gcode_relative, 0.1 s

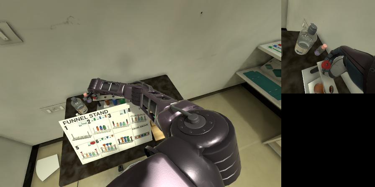R 641 -124 130, -1 0 -100, 100 5 -1, 21, tips 12 22 104, 20 56 105, 5 56 104, -8 34 54, -18 33 49. Base. Head -42 52. Camera 106 -53 742, 45 -41 -79, -68 -74 0

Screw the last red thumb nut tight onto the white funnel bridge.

G91 G1 X0.3 Y-0.3 Z-0.4 A-0.1 B0.0 C-10.8 S5.6
M100 (thumb) 0.1 1.4 -0.8
M100 (ring) 0.0 0.1 -1.0
